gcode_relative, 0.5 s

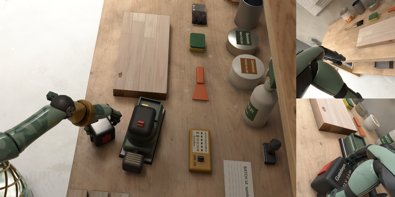R 363 -408 55, 0 0 -100, 99 -17 0, 61, tips 13 3 105, 17 76 105, 3 76 105. L 377 -61 299, 0 0 -100, -100 0 0, 81, tips 13 10 103, 18 -89 104, 3 -89 105. Camera 37 -889 991, 42 41 -81, 75 -66 6

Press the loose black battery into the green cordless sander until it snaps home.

T1 G91 G1 X-0.5 Y0.5 Z34.8 A-0.3 B0.4 C-15.1 S80.6
T1 M100 (thumb) -0.1 -12.3 -2.0
T1 M100 (index) 1.1 10.8 -1.0
T1 M100 (middle) 0.0 11.2 0.0
